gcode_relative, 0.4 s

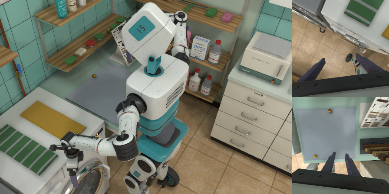R 401 -263 1058, -1 0 -100, -13 -99 0, 40. L 150 517 947, 0 0 -100, 64 -77 -1, 128. Base. Camera -519 990 2254, 38 -60 -71, -82 -57 5

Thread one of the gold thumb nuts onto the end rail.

T1 G91 G1 X-21.7 Y61.1 Z-48.8 A-0.3 B0.0 C13.8 S39.7
